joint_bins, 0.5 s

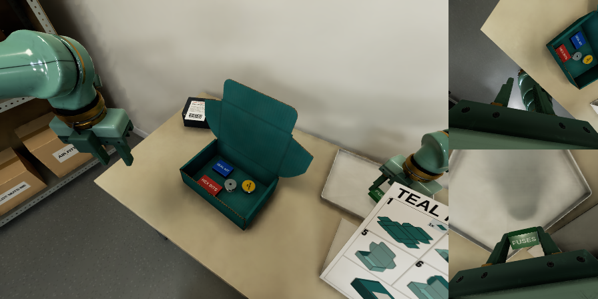R joints 76 73 -98 91 -112 75 -118, 412 -455 71, -3 8 -100, -91 -42 0, 55. L joints 105 55 -98 123 125 -105 99, 401 228 263, 3 1 -100, -3 -100 -1, 40. Torso joints 358. Base. Head 0 50. Camera 136 0 610, 64 0 -77, 0 -100 0

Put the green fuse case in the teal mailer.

162 124 142 155 107 184 162 114 128 128 128 128 128 128 128 93 128 128 128 128 128 128
